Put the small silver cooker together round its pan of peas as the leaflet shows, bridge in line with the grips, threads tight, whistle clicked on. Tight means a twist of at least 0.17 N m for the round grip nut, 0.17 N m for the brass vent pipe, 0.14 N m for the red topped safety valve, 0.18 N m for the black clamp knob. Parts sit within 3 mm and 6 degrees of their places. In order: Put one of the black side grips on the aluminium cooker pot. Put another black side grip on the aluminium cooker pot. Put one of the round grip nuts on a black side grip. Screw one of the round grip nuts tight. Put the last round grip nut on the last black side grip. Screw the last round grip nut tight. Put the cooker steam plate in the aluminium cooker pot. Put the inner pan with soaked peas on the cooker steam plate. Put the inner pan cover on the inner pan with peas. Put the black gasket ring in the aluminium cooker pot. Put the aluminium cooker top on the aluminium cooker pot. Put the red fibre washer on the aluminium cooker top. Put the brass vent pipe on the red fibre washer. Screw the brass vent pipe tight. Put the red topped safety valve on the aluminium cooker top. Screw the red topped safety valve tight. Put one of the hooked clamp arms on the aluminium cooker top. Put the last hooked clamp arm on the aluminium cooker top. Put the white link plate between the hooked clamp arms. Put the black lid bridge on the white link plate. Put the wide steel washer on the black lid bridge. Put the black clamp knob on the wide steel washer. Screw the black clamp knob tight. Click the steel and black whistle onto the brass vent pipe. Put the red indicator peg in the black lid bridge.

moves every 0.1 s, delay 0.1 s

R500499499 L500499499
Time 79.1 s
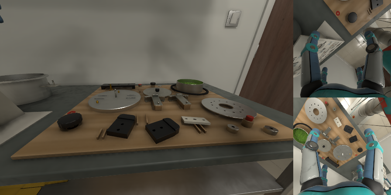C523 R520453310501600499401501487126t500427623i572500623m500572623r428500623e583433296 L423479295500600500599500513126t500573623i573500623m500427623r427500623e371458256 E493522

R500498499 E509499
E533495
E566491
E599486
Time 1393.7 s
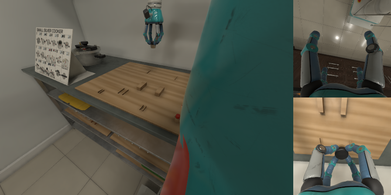C538 R506520392499600499464501593027t500479623i520500623m500519623r479500623e569471356 L412537191500600499586501551126t500573623i573500623m500427623r427500623e404467121 E440538

Ri480498490m497478489r524498487 B502500500
Ri480498490m497478489r524498487 B508500500
Ri480498490m497479489r524498487 B515500500
Ri480498490m497479489r524498487 B522500499
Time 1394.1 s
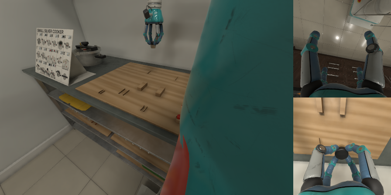C538 R507520395499600499464501593027t500479623i520500623m500519623r479500623e570471358 L412537194499600499587501550126t500573623i573500623m500427623r427500623e404467123 E440538

Rt500517492i480498490m497479489r524498487 B529500499
Ri480498490m497479489r524498487 B536500498
Ri480497490m497479489r524498487 B542500497
Ri480497490m497479489r524498487 B548500496
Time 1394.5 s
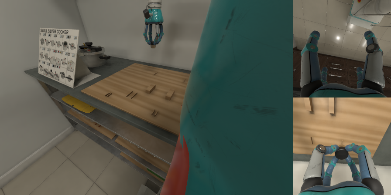C538 R509520395499600499465501594027t500479623i520500623m500519623r479500623e574470358 L413536195499600499587501550126t500573623i573500623m500427623r427500623e406467124 E440538

Ri480497490m497479489r524498487 B553499495
Ri480497490m497479489r524498487 B558499494
Ri480497490m497479490r524498487 B561499496
Ri480497490m497479490r524497487 B565499496
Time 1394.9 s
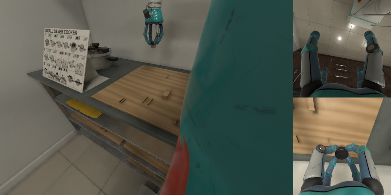C538 R506521395499600499464501593027t500479623i520500623m500519623r479500623e572472357 L412538193500600499586501551126t500573623i573500623m500427623r427500623e408468121 E440538

Ri480497490m497479490r524497487 B568499496
Ri480497490m497479489r524497487 B570499497
Ri480497490m497479489r524497487 B572498497
Ri480497490m497479489r524497487 B573498498
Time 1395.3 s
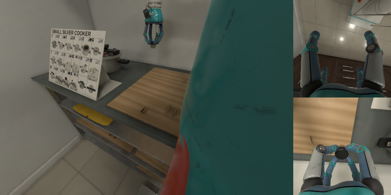C538 R507523395499600498464501593027t500479623i520500623m500520623r479500623e574473357 L413539193500600499586501550126t500573623i573500623m500427623r427500623e409469121 E440538

Ri480497490m497479489r524497487 B572498501
Ri480497490m497479489r524497487 B571499502
Ri480497490m497479489r524497487 B570499502
Ri480497490m497479490r524497487 B567499501
